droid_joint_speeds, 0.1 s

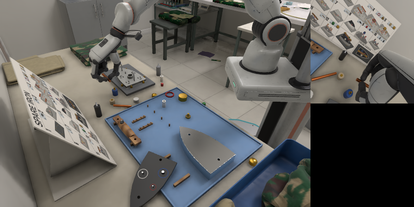R joints -5 35 89 34 34 -74, 755 148 83, 2 0 -100, 79 61 1, 0, tips 24 53 154, 26 78 156, 9 64 92, -14 59 82, -31 59 74. Torso joints 466. Base. Camera 475 902 551, 7 -79 -61, -100 -8 -2

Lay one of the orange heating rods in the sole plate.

[0.31, -0.29, 0.46, 0.24, 0.15, -0.63, 1.00, 0.000, 0.000, 0.000, 0.000, 0.000, 0.000, 0.000, 0.000, 0.000, 0.000, 0.000, 0.000, 0.000, 0.000, 0.000, 0.000, 0.000, 0.000, 0.00]
